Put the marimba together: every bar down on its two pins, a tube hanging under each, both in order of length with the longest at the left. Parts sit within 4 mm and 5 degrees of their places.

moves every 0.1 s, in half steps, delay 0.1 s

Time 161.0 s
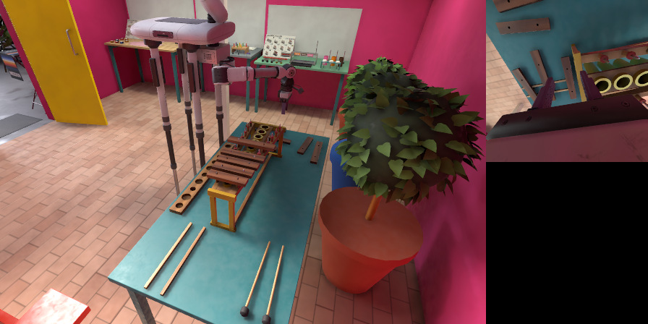C536 R562662600501600500465500406049e475603580

R566560505500462500500
R583578507500446500500
R592590510500432500500
R594594510500424500500
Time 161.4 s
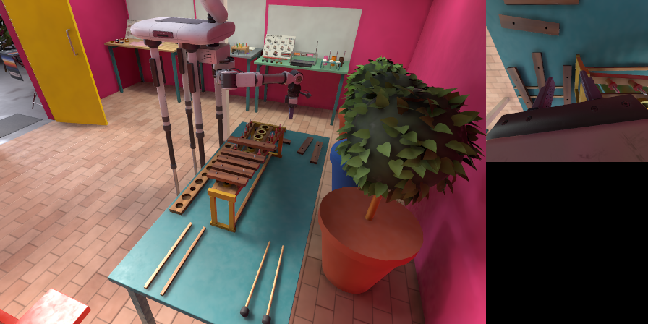C536 R575672601500600500490500400049e488610579

R593594508498420499500
R593592508498418499500
R591592509499418498500
R593594508499420498500
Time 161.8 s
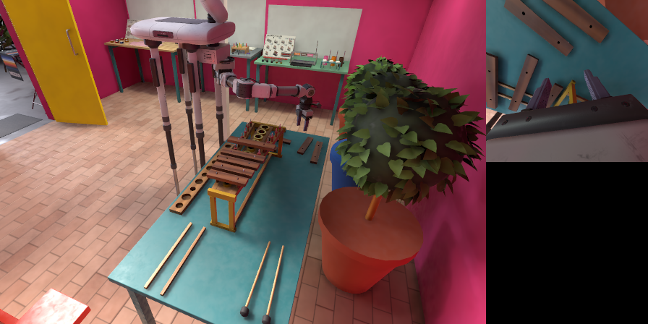C536 R594691603499600500545500411064e508623583

R595596507499424498500
R594596510499430498500
R583588507498446499500
R566576505498462499500
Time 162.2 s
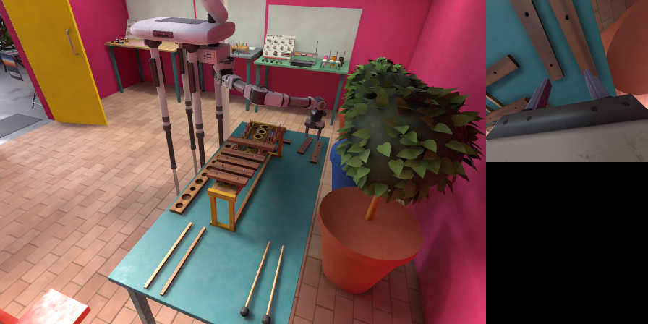C536 R613711604499600500585501447064e527636594

R540560504499480498500
R519546501499492498500
R506526498
hold
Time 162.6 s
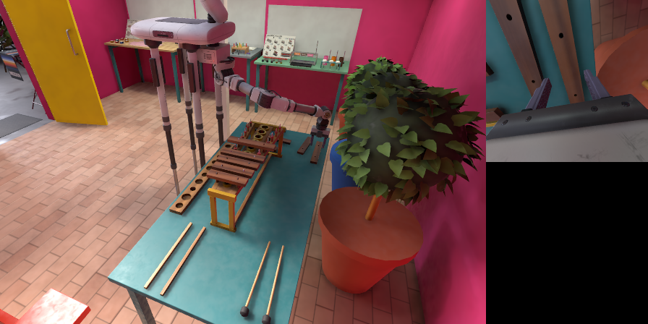C536 R623724605499600499593501463064e536644604

R502500499499500498500
hold
R502502499
R501512498
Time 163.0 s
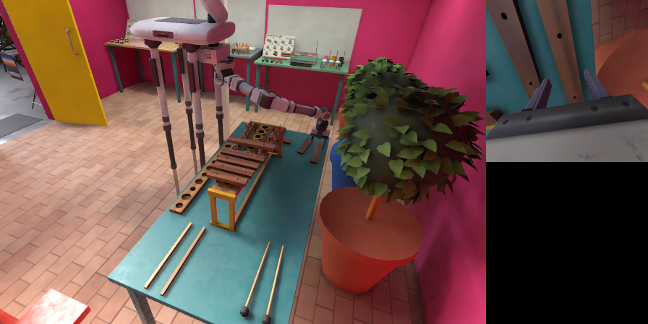C536 R623725605500600499593500463064e536644604

R503524497
R505534495
R503536497499498498500
R501532498
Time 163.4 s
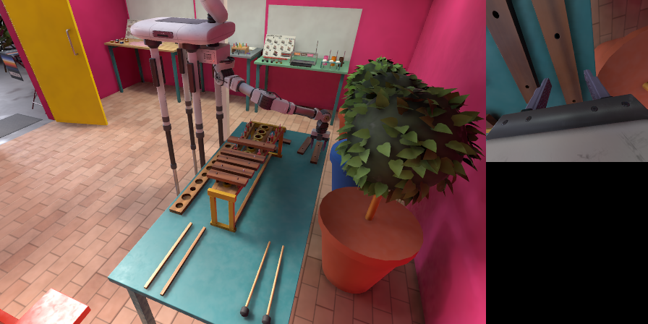C536 R624729605500600499593500463064e537647606

R500524500
R500514500
hold
hold
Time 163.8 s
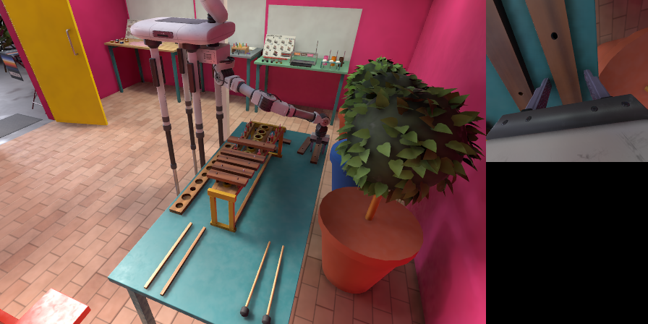C536 R624734604501600499593499464064e538650607

R500500500500500500464
hold
hold
hold
hold
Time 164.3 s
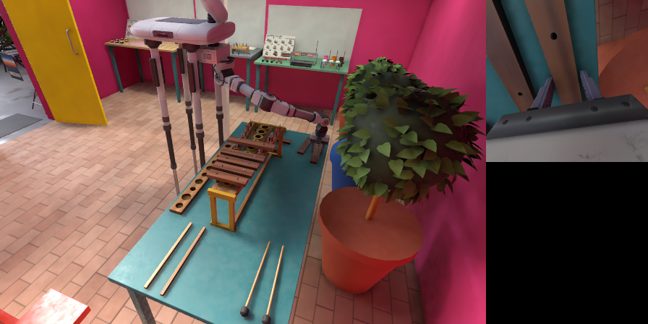C536 R624735604501600499593499464043e538650607

hold
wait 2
R500480500
R498456499
R485432490500504500500
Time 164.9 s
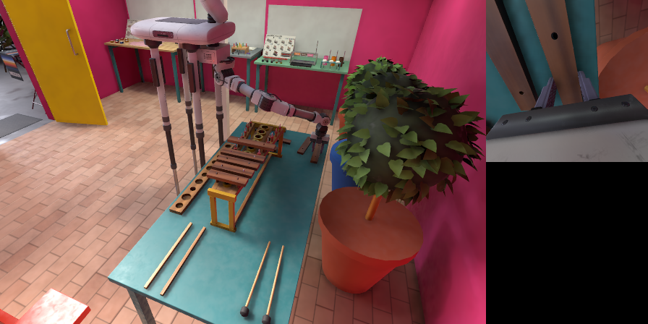C536 R624732604501600499593499464041e538649606

R470420479500508500500
R455406471502514499500
R444394468502516501500
R438386463502520501500
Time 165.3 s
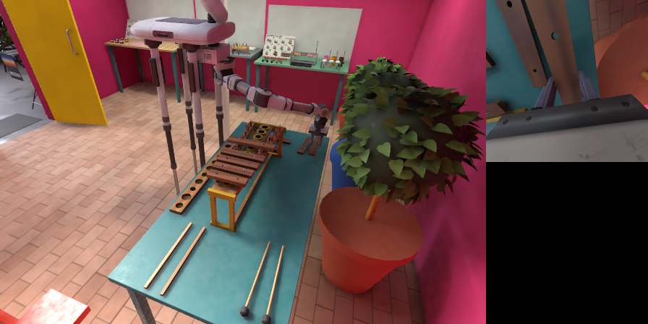C536 R617715600501600499590498457041e530640597

R436386463501522502500
R436386463500524500500
R436386461500526500500
R433390458501530502500
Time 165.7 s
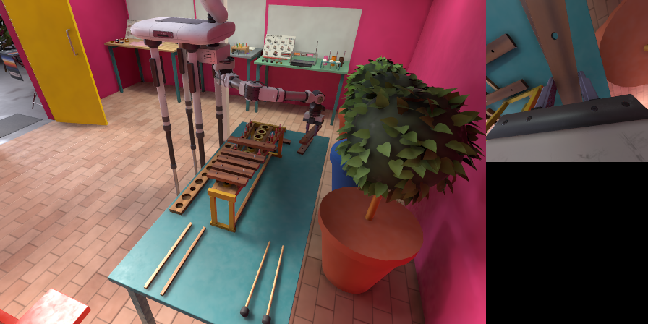C536 R603692593501600499583498444041e516626587

R428394457502534501500e429450476
R421402453502538501500
R414410449500542500500
R406422444500548500500
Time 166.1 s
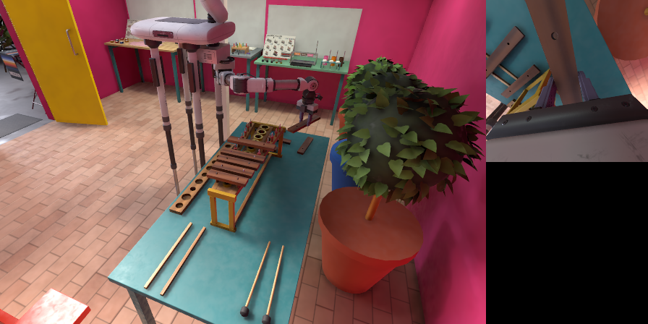C536 R588671584500600499566499425041e501615582

R399434442502552501500
R394450437502556501500
R389464435500558500500
R387482433500560500500
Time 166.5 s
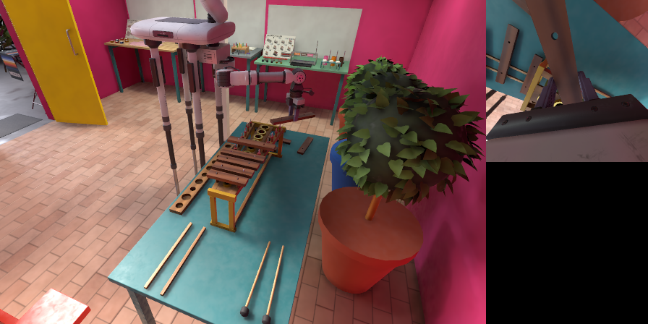C536 R567659572500600499533499406041e481607579

R384496432500558500500
R387508433501554502500
R387512433501550502500
R389516435500546500500
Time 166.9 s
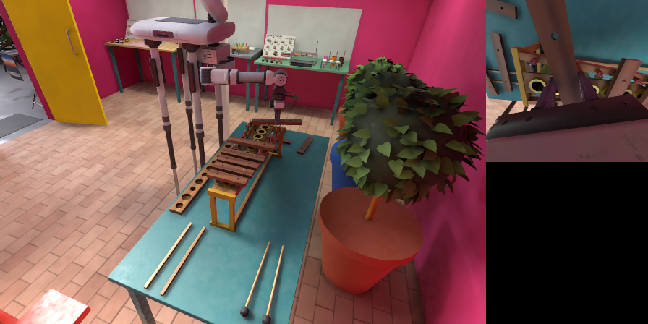C536 R543659558500600499493499400041e459604581

R392516438500540500500
R409514448500530500500
R431514461500520500500
R460518475500510500500
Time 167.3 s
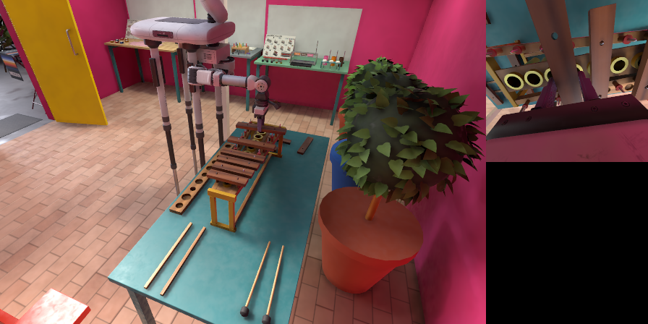C536 R522662546500600499468499405041e443606584

R480522487500504500500
R495516495
hold
hold
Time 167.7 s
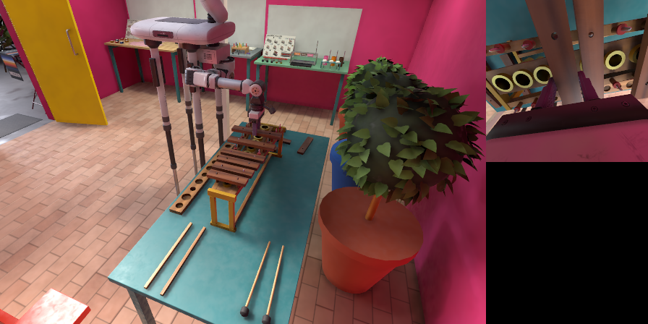C536 R518666544500600499465499406041e439608585

hold
R497504503
R494510508501500502500
R492514508
R493512506
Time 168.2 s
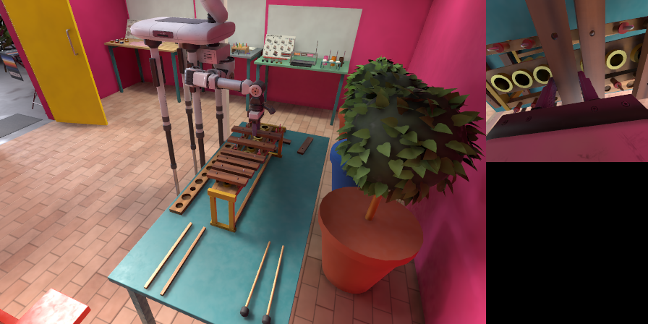C536 R518667545500600499465499406041e438608585

R497514503
R498516501
R500520500
R500522500
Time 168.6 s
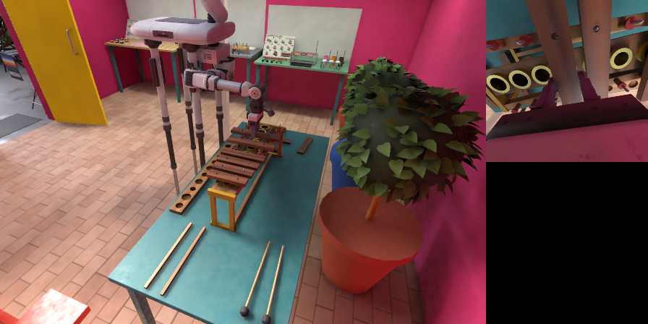C536 R517670546500600500465499406041e437609585

R500522500
R500518500
R500510500
hold
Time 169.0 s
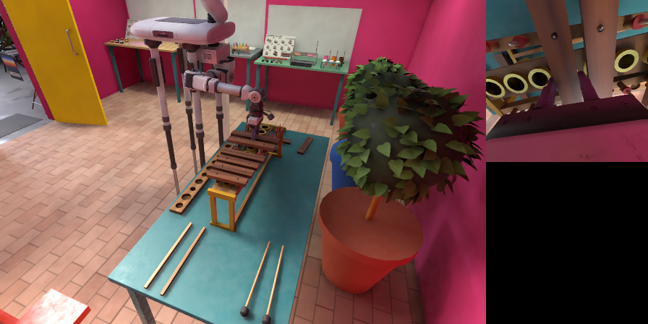C536 R517675545500600500465499406041e437611585

hold
R500500500500500500514
R500500500500500500508
hold
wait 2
